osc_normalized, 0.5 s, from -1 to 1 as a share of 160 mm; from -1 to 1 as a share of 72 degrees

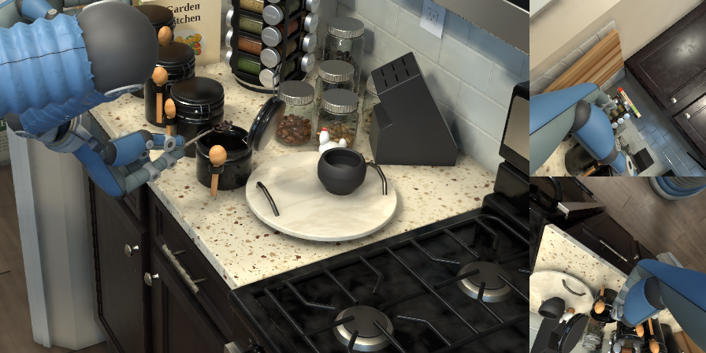R 710 -6 1027, 99 15 -6, -8 15 -99, 0, tips 27 63 198, 30 85 200, 11 72 101, -19 69 90. L 702 307 1175, 73 -68 -1, -68 -73 -9, 154, tips 26 17 196, 37 -167 199, 7 -168 200, -22 -169 194. Camera 128 -1282 1891, 44 71 -55, 87 -50 5

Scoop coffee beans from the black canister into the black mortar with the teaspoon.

[-0.061, -0.455, 0.174, -0.005, -0.006, -0.074, 1.00, 0.000, 0.000, 0.000, 0.000, 0.000, 0.000, 0.000, 0.000, 0.000, 0.000, 0.000, 0.000, 0.000, 0.000, 0.000, 0.000, 0.000, 0.000, -1.00, 0.000, 0.000, 0.000, 0.000, 0.000, 0.000, 0.000, 0.000, 0.000, 0.000, 0.000, 0.000]
